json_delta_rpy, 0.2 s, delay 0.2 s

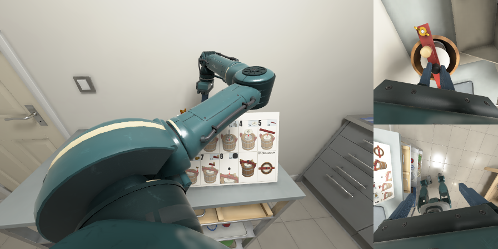R 337 -105 376, 0 0 -100, 0 -100 0, 110. L 430 558 231, 0 0 -100, -80 -60 0, 21. Base. Head 62 35. Camera 71 78 512, 39 73 -57, 88 -47 0

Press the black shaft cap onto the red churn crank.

{"left": {"position": {"x": -5.9, "y": 6.6, "z": -1.6}, "grip": 0.00}}
